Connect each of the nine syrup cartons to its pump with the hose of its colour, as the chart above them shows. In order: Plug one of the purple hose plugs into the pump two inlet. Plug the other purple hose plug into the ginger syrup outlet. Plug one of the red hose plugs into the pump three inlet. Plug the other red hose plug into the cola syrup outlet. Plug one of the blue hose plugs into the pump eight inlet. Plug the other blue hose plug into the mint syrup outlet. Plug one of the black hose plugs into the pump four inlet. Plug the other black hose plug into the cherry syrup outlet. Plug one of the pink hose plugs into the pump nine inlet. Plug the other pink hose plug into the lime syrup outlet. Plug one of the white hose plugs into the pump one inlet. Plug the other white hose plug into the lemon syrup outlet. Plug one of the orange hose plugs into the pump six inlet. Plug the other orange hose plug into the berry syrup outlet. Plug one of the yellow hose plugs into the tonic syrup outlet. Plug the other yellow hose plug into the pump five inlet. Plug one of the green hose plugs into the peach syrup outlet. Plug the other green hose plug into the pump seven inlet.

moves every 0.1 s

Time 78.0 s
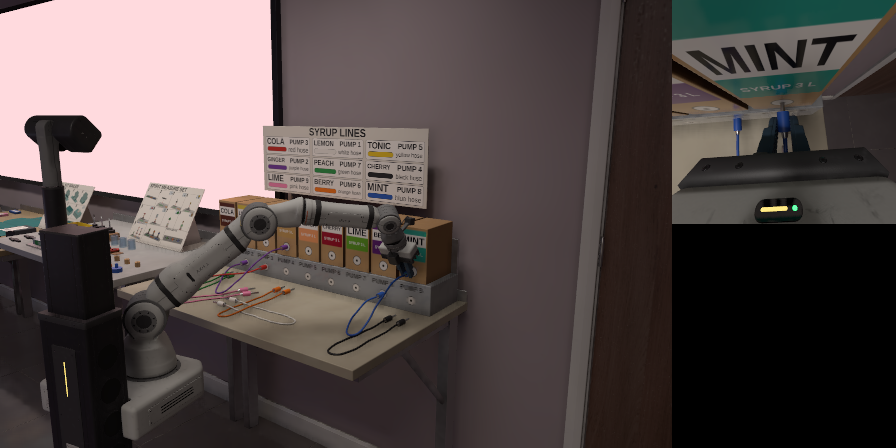C511 R555624677532585541579500438016e446572634

R504500506
R505500508
R506500509
R507501511
R506501510
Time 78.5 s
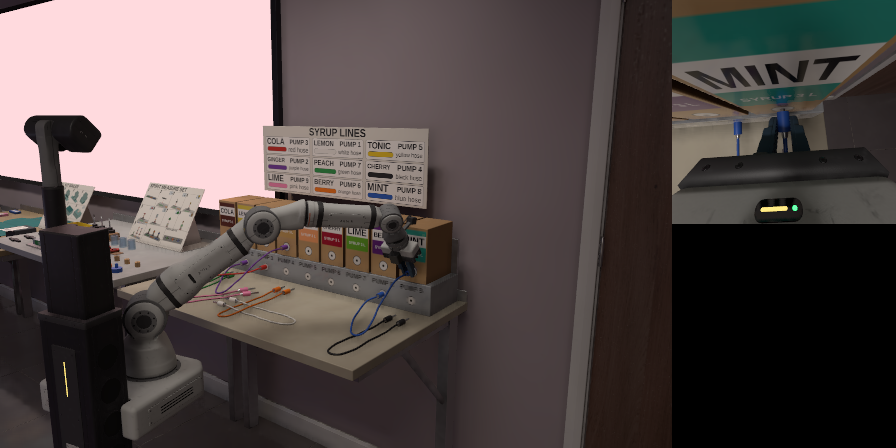C511 R557624679532586541578500438016e448575636

hold
hold
R502500505
R503500506
R504500507
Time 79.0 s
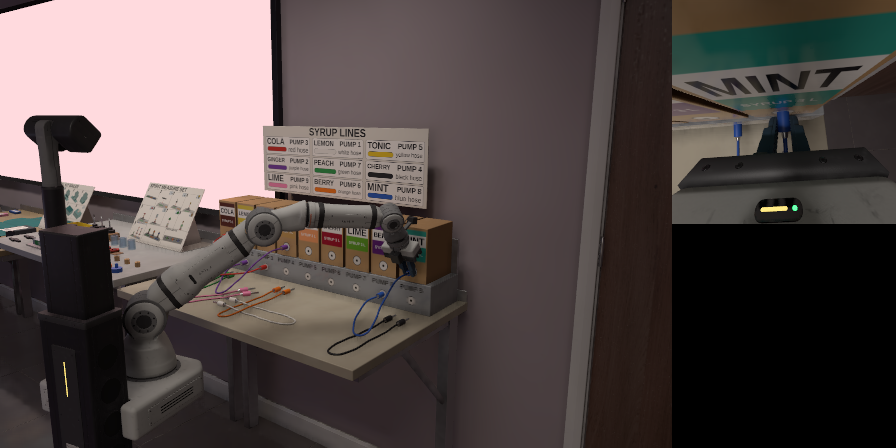C511 R557624680532586540578500438016e448576636

hold
hold
R501501503
R499500500
hold
